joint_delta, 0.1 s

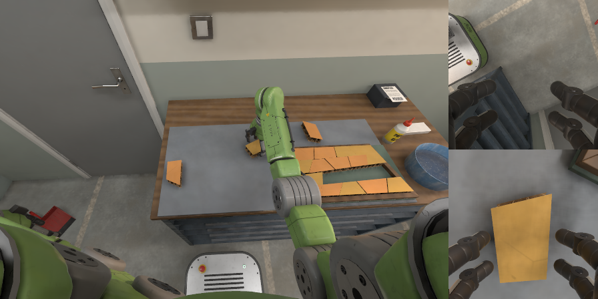R joints -3 5 59 41 131 133 -72, 564 -168 51, 0 0 -100, -90 -44 0, 67, tips 18 -42 147, 18 42 147, -18 42 147, -18 -42 147. L joints 66 -31 86 63 76 -165 -110, 228 526 118, 0 0 -100, 48 87 0, 56, tips 18 36 146, 18 -36 146, -18 -36 147, -18 37 147. Torso joints 762. Base. Head -3 56. Camera 104 -2 717, 56 -3 -83, -5 -100 0

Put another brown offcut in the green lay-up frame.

R501502489504508488507488t500504499i500494500m500494499r500506499 L500500500500500500500501t500499500i500499500m500500500r500500500 B500500500
